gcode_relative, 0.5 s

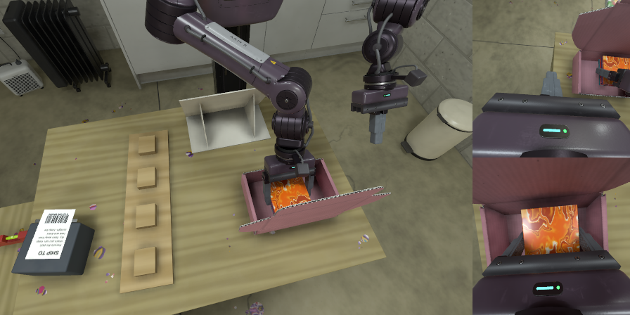R 689 -13 64, 46 -1 -89, -2 -100 1, 98. L 632 213 174, 64 0 -77, 0 -100 0, 0. Base. Camera 889 -203 668, -49 12 -86, 22 97 1

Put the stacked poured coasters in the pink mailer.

T1 G91 G1 X0.9 Y-1.0 Z-43.2 A0.0 B0.0 C0.0 S85.0
T2 G91 G1 X0.3 Y0.2 Z-0.2
